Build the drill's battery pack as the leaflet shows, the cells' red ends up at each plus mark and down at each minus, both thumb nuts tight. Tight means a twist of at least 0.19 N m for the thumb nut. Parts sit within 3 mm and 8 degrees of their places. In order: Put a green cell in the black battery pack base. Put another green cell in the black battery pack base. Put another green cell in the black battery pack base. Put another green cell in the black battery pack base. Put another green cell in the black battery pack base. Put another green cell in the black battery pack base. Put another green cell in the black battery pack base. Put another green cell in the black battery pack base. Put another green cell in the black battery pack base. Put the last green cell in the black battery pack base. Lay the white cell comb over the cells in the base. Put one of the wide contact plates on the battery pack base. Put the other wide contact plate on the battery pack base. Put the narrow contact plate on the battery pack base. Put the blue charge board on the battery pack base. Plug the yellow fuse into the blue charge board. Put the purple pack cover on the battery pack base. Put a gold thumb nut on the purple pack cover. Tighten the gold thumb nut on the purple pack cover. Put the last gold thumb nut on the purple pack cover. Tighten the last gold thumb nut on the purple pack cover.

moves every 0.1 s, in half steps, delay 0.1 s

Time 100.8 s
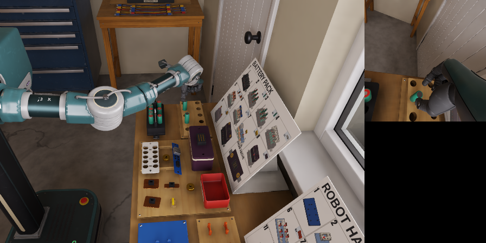C541 R504671482486599505531500595016t515525625i516569626m506543574r490540566l479539560e446623401

R498520501
R497508499
hold
hold
hold
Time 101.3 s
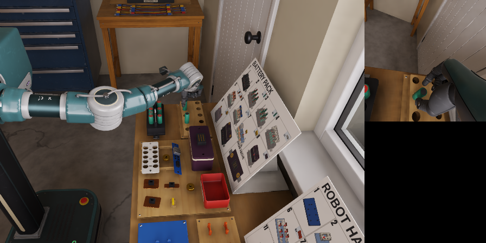C541 R504675482487599505531500595016t515525625i516569626m506543574r490540566l479539560e446623401

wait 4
R496500499
hold
hold
hold
Rt500506500i500493500
R496498499
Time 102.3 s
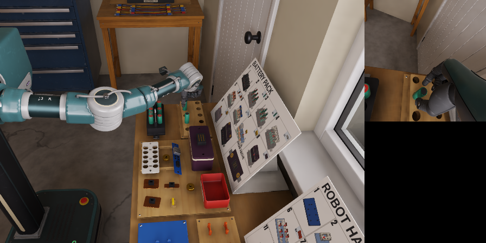C541 R504675482487599505531500595015t515526625i516568626m506543574r490540566l479539560e446623400

Rt500506499i500492499
Rt500505499i501492499
Rt500505500i501493500
Rt500504499i500495498
Rt501511497i501490496m500500498r500500497l500500498
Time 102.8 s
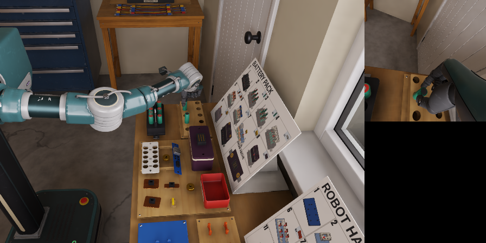C541 R504675482487599505531500595006t515531625i516560627m506543574r490540566l479539560e446623400

Rt501517494i502484493m500500497l500500497
Rt502518494i503484494
Ri503483494m500500497r500500497l501500497
Rm500500497
Rm500500497r500500497l501501498
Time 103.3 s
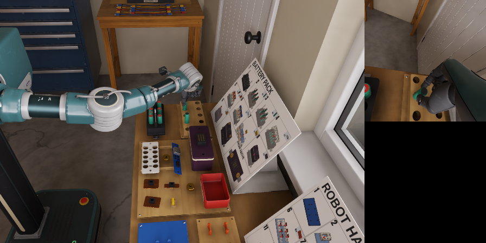C541 R504675482487599505531500595004t515532624i516559626m506544570r490540562l479539555e446623400

Rm500500497r500500497l500500498
hold
Rm500500497r500500497l500500498
hold
Rm500500497r499501498l500501498
R498490501
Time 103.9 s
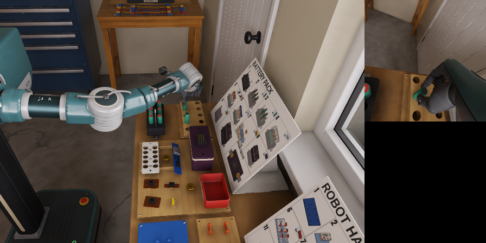C541 R504675482487599505531500595004t515532624i516559626m506544565r490540558l479540552e446623400

R496476501
R496460499m500501499r500501499l500501499
R497446499e507468495
R493430498
R488420496m500501499r500502499l500501500
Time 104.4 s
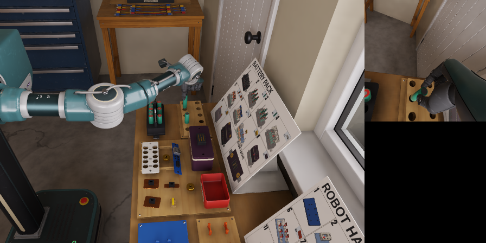C541 R503664482487599505531500595005t515532624i516559626m506545563r490542556l478541551e448616397

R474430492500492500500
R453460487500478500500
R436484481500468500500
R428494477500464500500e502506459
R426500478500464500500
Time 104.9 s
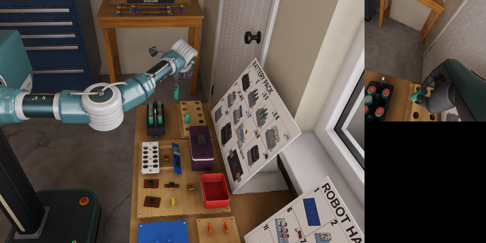C541 R491654478487599502511499599005t515532624i516559626m506545562r490543556l478542551e448613387

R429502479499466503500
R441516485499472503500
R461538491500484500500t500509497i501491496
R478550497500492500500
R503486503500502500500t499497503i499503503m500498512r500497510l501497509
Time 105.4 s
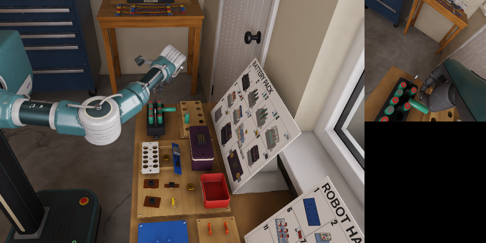C541 R478660474487599499490500599000t516540622i517550623m506545562r490543556l478542551e448619381

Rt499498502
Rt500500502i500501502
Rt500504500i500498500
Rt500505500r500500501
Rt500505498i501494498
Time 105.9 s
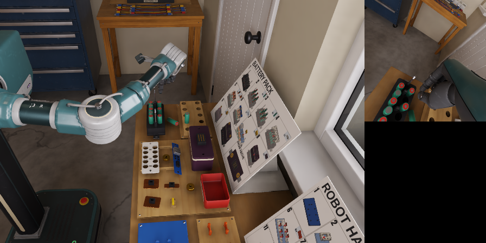C541 R479656474487599499492499600000t515540625i516553626m506543574r490540566l479539560e448617382

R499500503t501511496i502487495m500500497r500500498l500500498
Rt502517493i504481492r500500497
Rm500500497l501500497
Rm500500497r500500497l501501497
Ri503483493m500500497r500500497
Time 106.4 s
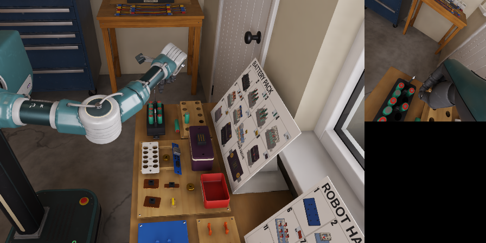C541 R480656474487599499492499600000t515541624i517550625m506543571r490540563l479539557e448617382

R498500501l500500498
R507502495500504500500t502509496i502491496m500499500r499500500l501500500
R516504490500508500500t501495499i499507500m500500503r500500502l500500502
R529508485500514500500t500486500i497520501m500500505r500500504l500500502
R538512482498518501500t500485501i498517500m500501505r500501504
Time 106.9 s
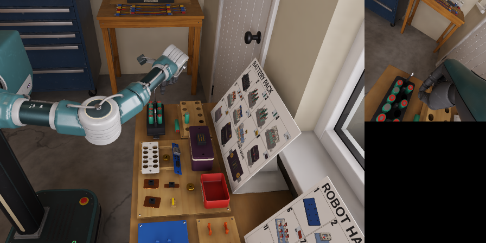C541 R483657472486599500498499600000t515537623i517556625m506543571r490540563l479540557e448617381

R549514476498524501500i498512500m500500502r500500502l500500502e499498492
R554516472500528500500m500500501r500500502
R556516471500528500500l500500502
R554518472500528500500
R547524477500524500500
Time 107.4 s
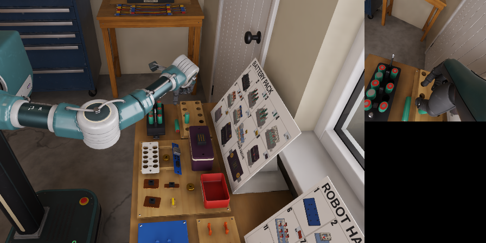C541 R497661465486599503520500598015t515525625i515568625m507543574r490540566l479539559e448618379

R537532480499518498500
R526542489499510498500
R515548495e499520515
R508544499
R504534499
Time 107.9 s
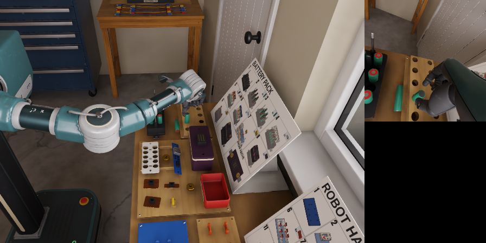C541 R505673461486599504531500595016t515525625i515568625m507543574r490540566l479539559e447623380

R502522499
R502510499
R498504501
hold
hold
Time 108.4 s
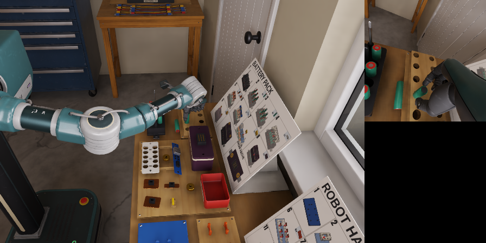C541 R506676461487599504531500595016t515525625i515568625m507543574r490540566l479539559e447625380

hold
R499498503t500506500i500495500
R499498504
Rt500506500i501495500
Rt500505500i501495500
Rt500505500i501495500
R496500501t500501500i500498500
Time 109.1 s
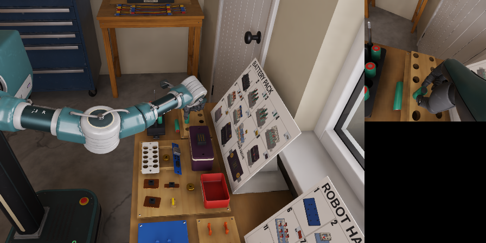C541 R506676461487599504531500595006t515531625i516562626m507543574r490540566l479539559e447624381

Rt500505498i500495498m500500499r500500499
Rt501509497i501491497m500500497r500500497l500500497
Rt501511497i501491497
Rt501511497i502490497m500500497r500500497
Rm500500497r500500497l501501498
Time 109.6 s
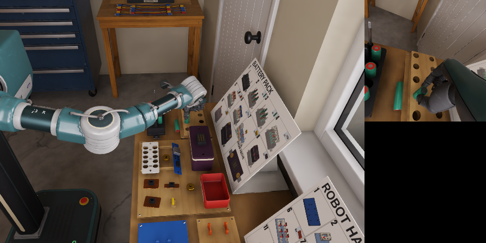C541 R506676461487599504531500595005t515533624i515561625m507543572r490540564l479539557e447625381

Rm500500497r500500497l501501498
R498498501m500500497r500500497l501501498
R498492501m500500497r500500497l500500498
R499486503
R499480503m500500497r500501497l500500498
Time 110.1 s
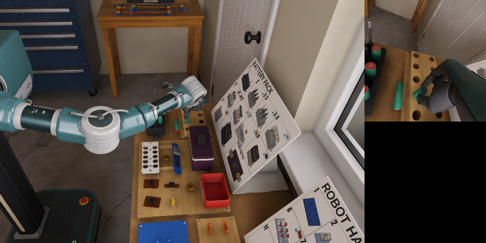C541 R506675461487599504531500595005t515533624i516561625m507544567r490540559l479540554e447624381

R496474501
R496466501m500500497l500501498
R498460501
R498454501m500501498r499501499
R496448501e504470501
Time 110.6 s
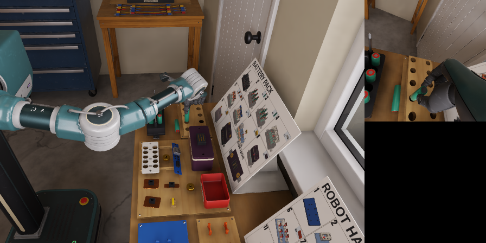C541 R506667461487599504531500595005t515533624i516561625m507544563r490541557l479541551e448620380

R488448502
R480454503r500502499
R474468503501492502500
R467482503501482502500
R459494504498478501500
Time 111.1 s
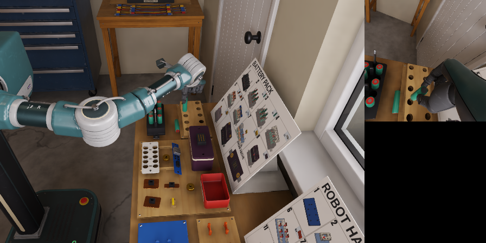C541 R502656462486599504527500596005t515533624i516561625m507545563r490543556l478541551e448615377

R452496502500478500500
R448496502500476500500
R445498501500476500500e497500486
R444498503500478500500
R446500503500478500500
